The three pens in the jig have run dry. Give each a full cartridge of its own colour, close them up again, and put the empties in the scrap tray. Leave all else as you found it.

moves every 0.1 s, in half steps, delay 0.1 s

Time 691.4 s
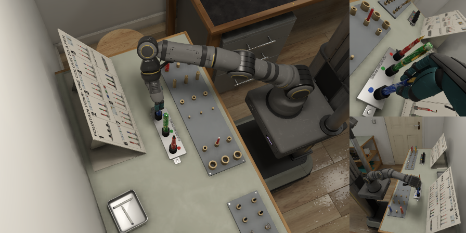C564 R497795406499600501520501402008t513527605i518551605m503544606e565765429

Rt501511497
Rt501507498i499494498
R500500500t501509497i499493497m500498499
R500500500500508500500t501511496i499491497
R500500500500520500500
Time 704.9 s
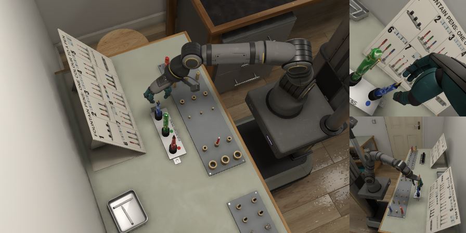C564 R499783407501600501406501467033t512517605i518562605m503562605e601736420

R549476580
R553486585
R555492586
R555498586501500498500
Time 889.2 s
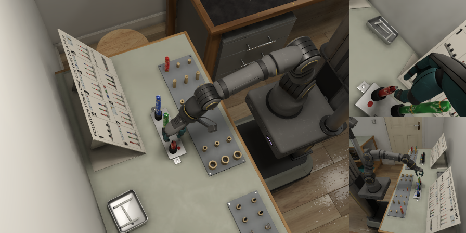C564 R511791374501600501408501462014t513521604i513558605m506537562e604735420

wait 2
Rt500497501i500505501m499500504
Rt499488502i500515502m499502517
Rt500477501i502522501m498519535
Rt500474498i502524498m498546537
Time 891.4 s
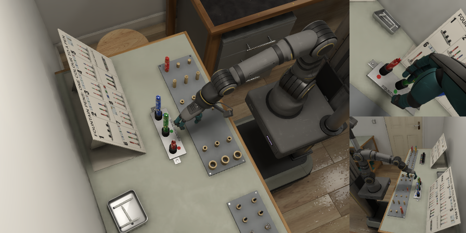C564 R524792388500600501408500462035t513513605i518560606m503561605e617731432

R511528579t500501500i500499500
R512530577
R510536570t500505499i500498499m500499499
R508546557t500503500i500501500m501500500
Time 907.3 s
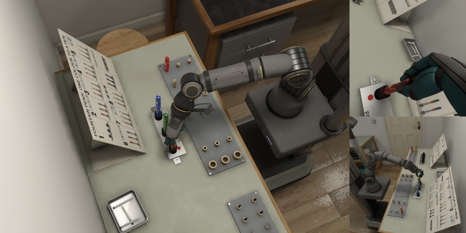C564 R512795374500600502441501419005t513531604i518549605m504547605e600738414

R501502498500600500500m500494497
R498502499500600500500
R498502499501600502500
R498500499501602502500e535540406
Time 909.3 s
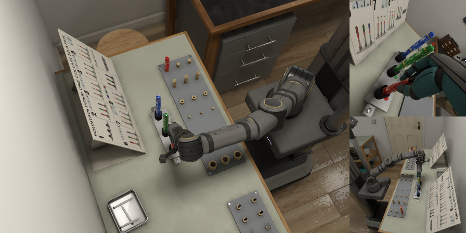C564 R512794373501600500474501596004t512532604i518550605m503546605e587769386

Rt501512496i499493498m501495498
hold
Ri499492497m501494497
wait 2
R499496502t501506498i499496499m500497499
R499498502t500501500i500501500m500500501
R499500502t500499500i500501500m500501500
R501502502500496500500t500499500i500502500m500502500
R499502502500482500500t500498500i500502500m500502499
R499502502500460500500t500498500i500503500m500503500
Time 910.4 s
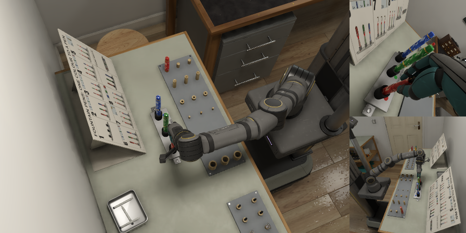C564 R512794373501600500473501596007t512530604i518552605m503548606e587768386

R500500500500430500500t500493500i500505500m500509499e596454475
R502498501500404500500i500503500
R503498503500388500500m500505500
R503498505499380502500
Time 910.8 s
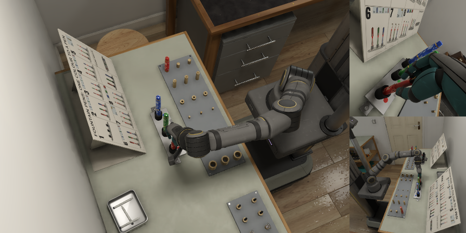C564 R512794373502600500445501584019t512524604i518556605m503555605e599762383

R503502505499376502500
R501502502499376502500m500499500
R501504502500376500500
R499504502500376500500
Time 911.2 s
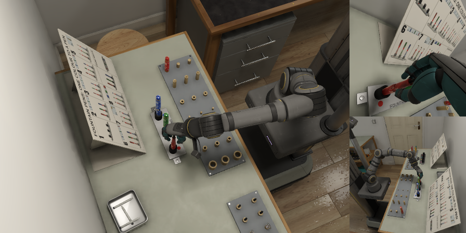C564 R512794373502600500406502533021t512523604i518556605m503557605e612748391

R499500502499376502500
R499494502498376501500
R499490502497376503500
R498490501497376503500e442504541
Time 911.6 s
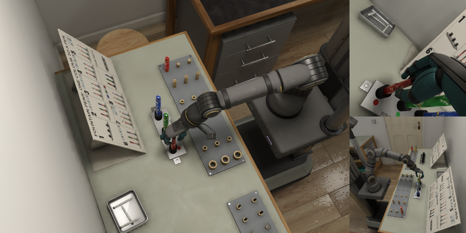C564 R512796374502600502406503467021t512523604i518556605m503556605e608737409

R498492501495374503500
R498496501496374501500
R495498503496374499500
R495498503496378499500
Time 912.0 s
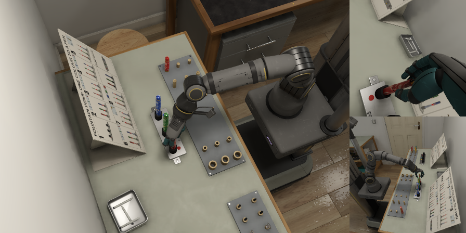C564 R512795374500600503447502415021t512523604i518556605m503556605e599739414

R497498503497394497500
R498500506497414497500
R500500506497444497500
hold
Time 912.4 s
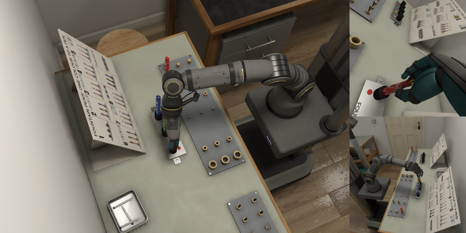C564 R511794374498600502504502400021t512523604i518556605m503556605e584747413

R501500502
hold
hold
hold
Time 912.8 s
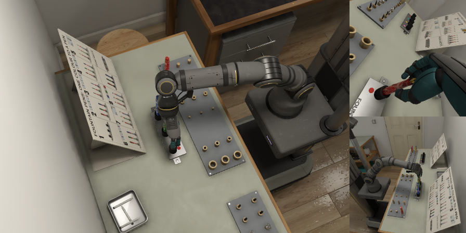C564 R511795374499600501517501401021t512523604i518556605m503556605e581750413

Rt500505500i500495500m500495500
hold
Rt500505500i500495500m500494500
Rt500505500i500494500m500494500
Rt500504500i500494500m500494500
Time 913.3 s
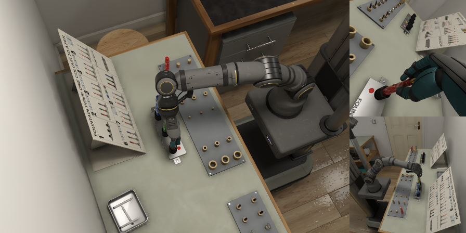C564 R511795374499600501516501401011t513528604i518551606m503550606e581750413

Rt500504500i500494500m500494500
Rt500503499i499497499m501499499
Rt501508497i499495497m501498498
Rt502513495i499492496m501496497
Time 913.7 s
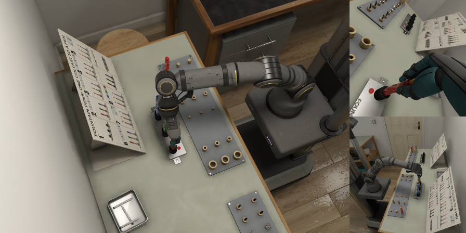C564 R511794374499600501516501401006t512529605i518548606m503547606e581750413

Rt502514495i499491496
hold
Rt501512496
Rt500510497i499493498
Rt500508497i500494498m500496498
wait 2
R499498502500516500500
R500498500500534500500
R500498500500558500500
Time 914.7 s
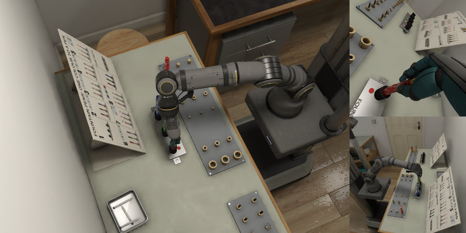C564 R511795374499600501513501401005t513530604i519548605m503547605e581750413

R500498500500578500500e574450498
R500498500500592500500
R500498500500598500500
R500498500500600500500
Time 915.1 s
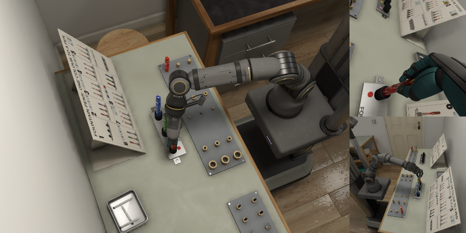C564 R512795374500600501472501404005t512530604i519547605m503547605e591743413

R500498500499600502500t502510497
R500498500499602502500t502511497i499494498
R499498502499602502500t502512496i499493497m500496498
R500500500500602500500t503512496m500495498
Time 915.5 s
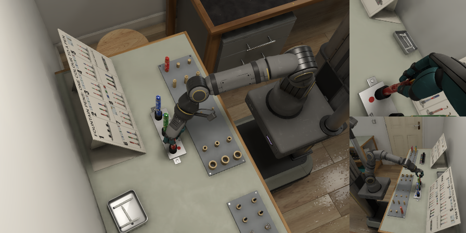C564 R512795374501600501426501433004t512530604i519547605m503548605e602737414

R499500502500600500500e544510446
R498500501502600501500i498492497
R498498499501602502500
R498498499501602502500
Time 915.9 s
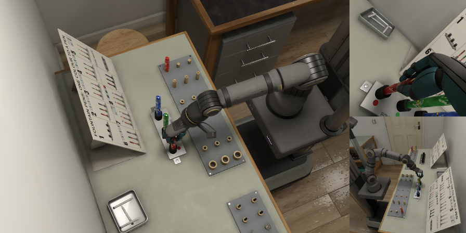C564 R512795374502600501402502481004t513531604i518548605m503547605e610738408

R498498501501604502500
R498500501502602501500
R498500501502602501500
R498500501502602501500
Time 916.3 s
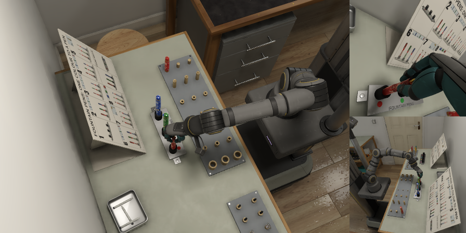C564 R512795373502600500407502536004t513531604i518548605m503547605e612746393

R498500501502602501500
R499500502500602500500t500511496
R499498502500600500500
R499500502500586500500
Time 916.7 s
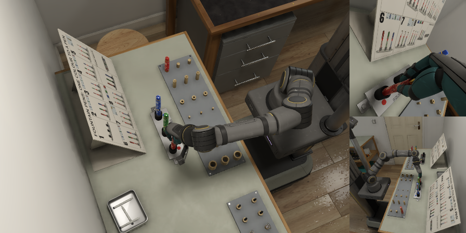C564 R512795373501600500439501580004t513531604i518548605m503547605e603759383

R501500502500568500500
R501500502501544498500
hold
hold
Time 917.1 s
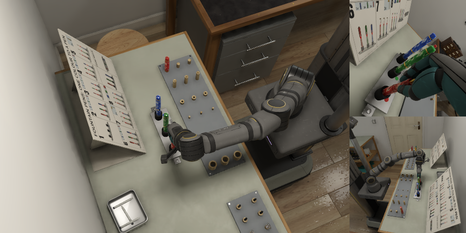C564 R512795373501600500471500596004t512531604i518548605m503547605e589767385

hold
hold
hold
Rt501509497i500494498m501497498
Rt500503499i500498499m500499499
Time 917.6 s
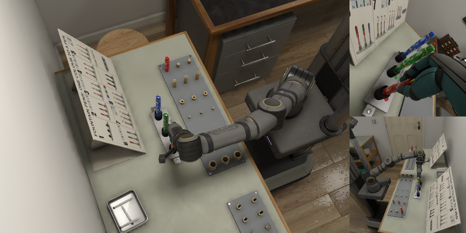C564 R512795373502600500474501597005t512530604i518549605m503548605e587769386

R502498501t500499500i500501500m500501500
Rt500499500i499501500m500501500
Rt500498500i499502500m500502500
Rt500498500i500502500m500502500
Rt500494500i500505500m500507500
Ri500506499m500507500
hold
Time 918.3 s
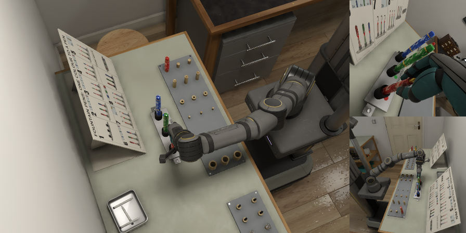C564 R512795373502600500474501596015t512525604i518554605m503553605e587768386

Ri500502500
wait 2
R499500502500496500500i500499500
R499498502500480500500
R499498502499460502500
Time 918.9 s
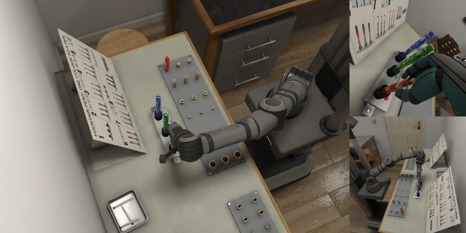C564 R512795373502600500473501596021t512523604i518557605m503556605e587768386

R500496500499430502500
R502498501500404500500e612432490
R502498501500388500500
R503500503500380500500
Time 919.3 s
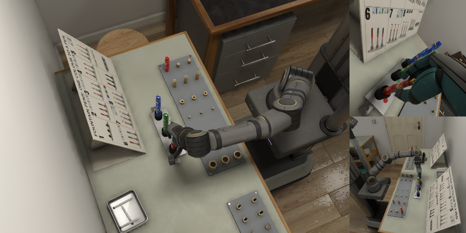C564 R512794373501600499446501584021t512523604i518556605m503556605e599761383

R503502503500376500500
R503502503499376502500
R501504502499376502500
R501504502499376502500
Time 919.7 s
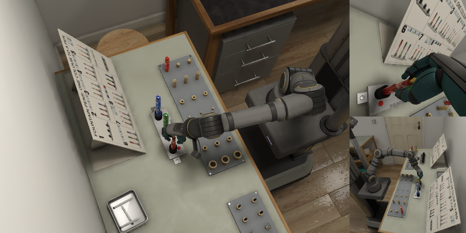C564 R512794373502600500406502533021t512523604i518556605m503556605e612747392

R501502502500376500500
R501496502498376501500
R499492504498376501500
R497488503497376503500
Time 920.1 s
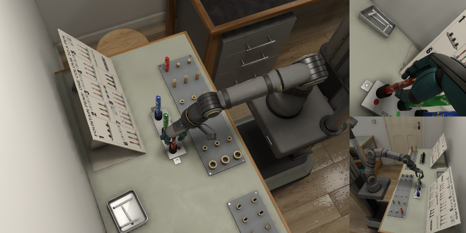C564 R513796374502600502406503467021t512523604i518556605m503556605e608737409

R497490503495374503500e433518515
R496494501496374501500
R496496501496374499500
R496498501496378499500
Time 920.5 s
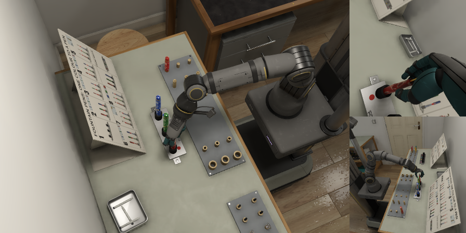C564 R512795374500600503446503416021t512523604i518556605m503556605e599739414

R497500503496394499500
R499500504497414497500
R501500504497444497500
hold
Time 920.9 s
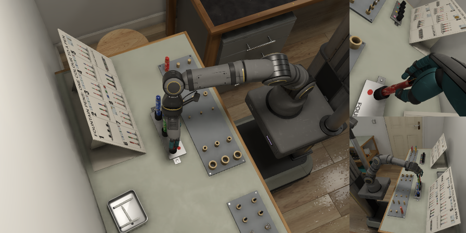C564 R511794374498600502504502400021t512523604i518556605m503556605e585747413

hold
hold
hold
hold
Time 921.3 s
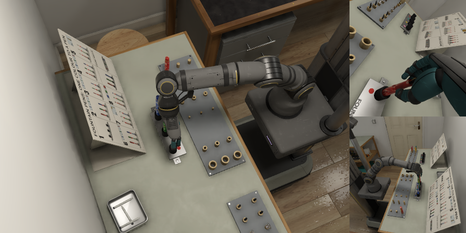C564 R512794374499600501516501401021t512523604i518556605m503556605e581750413

Rt500504500i500496500m501495500
hold
Ri500495500m500495500
Rt500503500i500495500m500495500
Rt500503500i500495500m500495500
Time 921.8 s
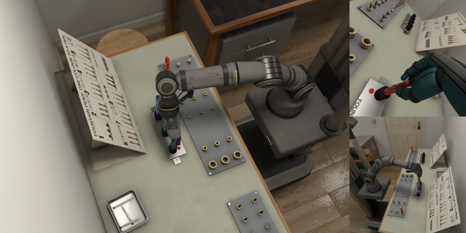C564 R512794374499600501516501401013t512526604i518552605m504552605e581750413

Rt500503500i500495500m500495500
Rt500504500i500495500m500499500
Rt500503499i500498499m500499499
Rt501508497i500495497m500497498
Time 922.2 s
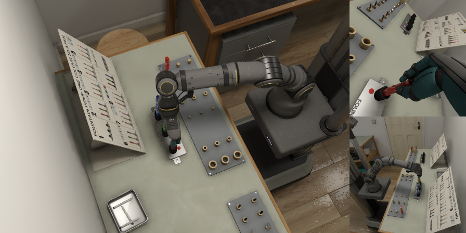C564 R512794374499600501516501401007t513528605i518548606m503548606e581750413

Rt501508497m500496498
hold
Rt501508498i499495499
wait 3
R498500499500516500500
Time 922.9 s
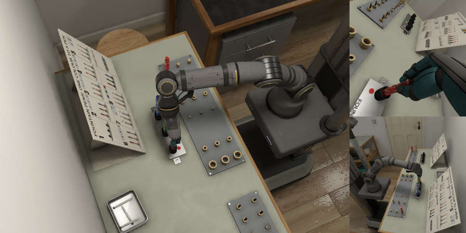C564 R512794374499600501516501401005t513530604i518547605m503548605e581750413

R498500499500534500500
R498500499500558500500
R500500500500578500500
R500500500500592500500
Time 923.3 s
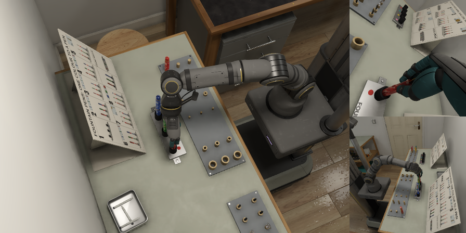C564 R512794374500600501497501400005t513530604i518547605m503547605e585747413

R499500502500598500500
R499500502500600500500t499509497i500494498e580462504
R499500502499600502500
R498500501499602502500t500507498i500495498
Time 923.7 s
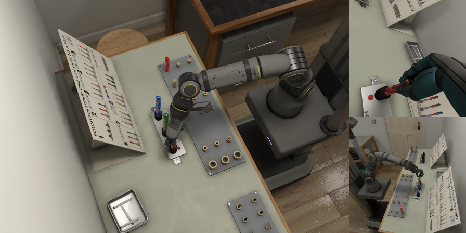C564 R512795374501600501447501415005t512530604i518547605m503548605e597739415

R498500501500602500500t501508497m501495498
R498500501500602500500t501509497i499494497
R498500499500600500500t501510497i499493497m500494498e543508448
R498500499501600502500t501511496i499492497
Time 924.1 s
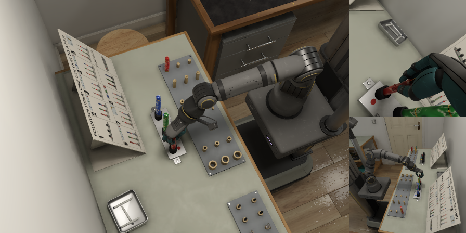C564 R512795374502600501410502456004t512531604i518547605m504548605e606737413

R498498499501602502500
R499498502501602502500
R499498502501604502500m501494497
R499498502502604501500
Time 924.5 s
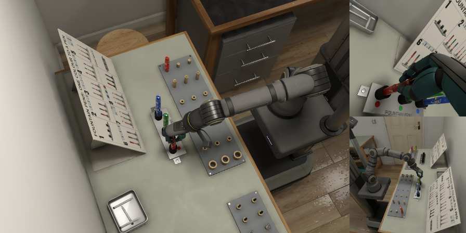C564 R512795373502600501400502508003t512531604i519546605m503548605e612741401

R498498501502602501500t501509497i498493497
R499500502500602500500t501507498i498494498m501495498
R499500502500602500500
R501500502500602500500t501509497
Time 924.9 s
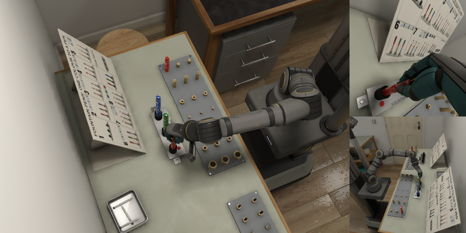C564 R512794373502600500420501560005t513530604i518547605m504548606e609752387

R499500502500598500500t501508498
R501502502500586500500t501509497
R503502503500568500500t501510496i500492497m500494497
R503502503501544498500t501509497i500493497
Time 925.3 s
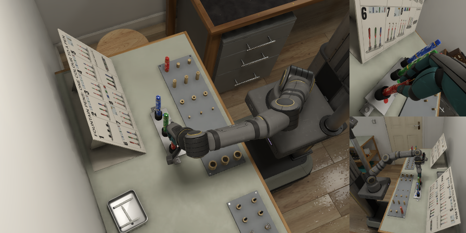C564 R511794373501600499460501592005t513530604i517547605m504548606e595763384

Rt500507498i499495498m500495498
Rt500508498i499494498m500495498
Rt500510497
Rt501511496i499492497
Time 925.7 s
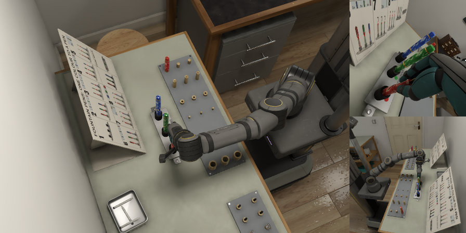C564 R511795373501600500474501596004t513530604i518547605m503547605e587768386

hold
R499498502500500500500t500511496
hold
hold
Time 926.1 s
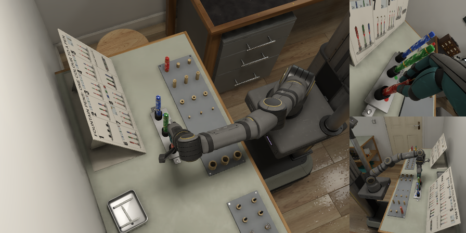C564 R511795373501600500474501597004t513530604i518547605m503547605e587768386

hold
R499498502500500500500
hold
hold
hold
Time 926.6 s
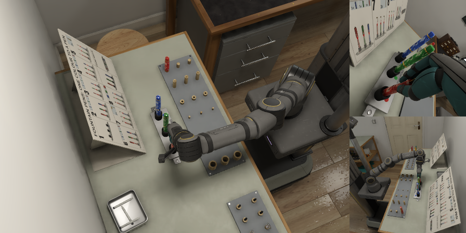C564 R511795373501600500474500597004t513530604i517547605m503547605e586768386

R499498502500500500500
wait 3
Rt500511496m501494497
Rt500506498i500496498m501497498
Rt500501500i500499500m500499500
Rt500499500i500501500m500501500
Rt500499500i500502500m500502500
Rt500498500i500502500m500502500
Rt500498500i500503500m500503500
Rt500494500i500508500m500507500
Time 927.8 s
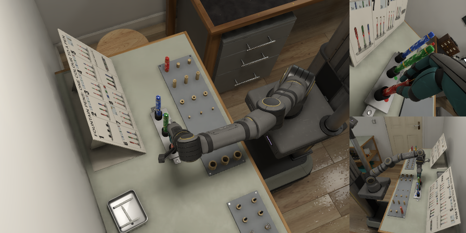C564 R511794373501600500475500597009t513528604i518549605m503550606e586769387

Rt500495500i500507500
Rt500497500
Ri500501500
hold
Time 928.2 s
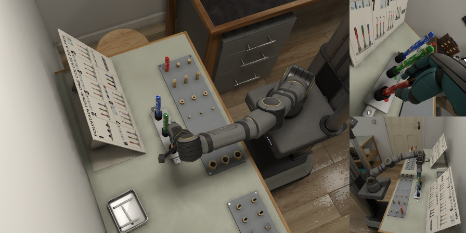C564 R511794373501600500475500597021t513523604i518556605m503556606e586769387

hold
R500500500498490499500
R502500501498472499500
R504498499498446499500
R504498499500418500500
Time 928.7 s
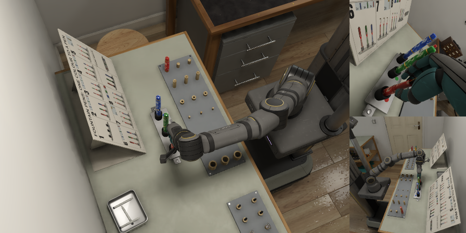C564 R511795373501600499467501594021t513523604i518556605m503557606e588767386

R504498501500396500500
R503500503500382500500
R503502503500376500500
R503504503501376502500
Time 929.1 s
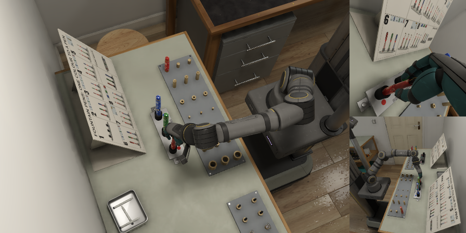C564 R512794373502600500423502564021t513523604i518556605m503557606e605756385

R501504502499376502500
R501504502499376502500
R499502502500376500500
R499498502499376502500
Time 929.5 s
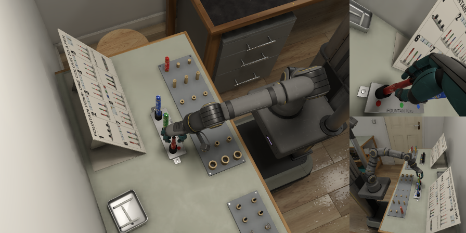C564 R512795374502600501400502502021t513523604i518556605m503557606e611742400

R498492501498376501500
R499490504497376503500
R497490503495376503500e442510526
R498494501496376501500
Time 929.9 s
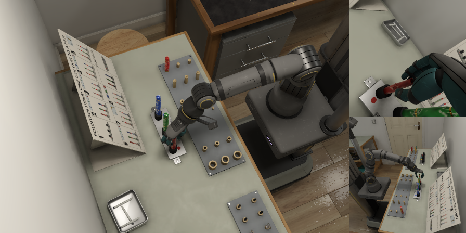C564 R512795374501600503421503439021t513523604i518556605m503557606e605737414

R496496501496374501500
R496496501496374499500
R497496503496382499500
R499498504497400497500
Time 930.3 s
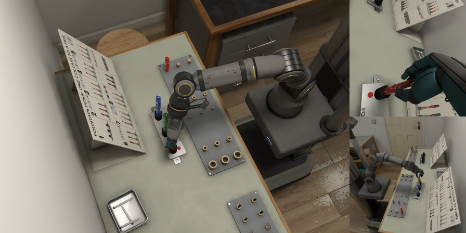C564 R512795374499600503476502403021t513523604i518556605m503557606e594741414

R498500506497426497500
R499500504497456497500
hold
hold
